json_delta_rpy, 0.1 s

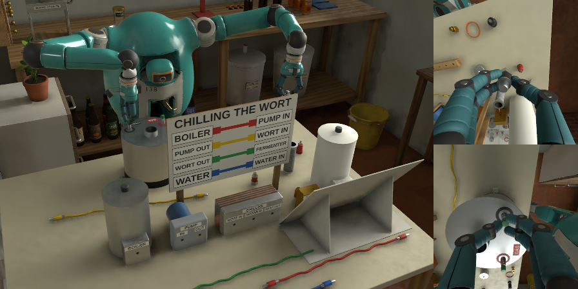R 344 -191 1018, -5 -5 -100, -99 -9 6, 3, tips 0 -14 145, 12 8 147, -12 4 145. L 401 455 1020, 5 -8 -100, 26 96 -7, 11, tips 0 15 145, 12 -14 146, -12 -12 146. Base. Camera 1815 -509 1877, -76 35 -55, 40 91 2

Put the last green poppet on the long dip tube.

{"right": {"position": {"x": 0.0, "y": 0.1, "z": -0.8}, "grip": 0.00}, "left": {"grip": 0.00}}
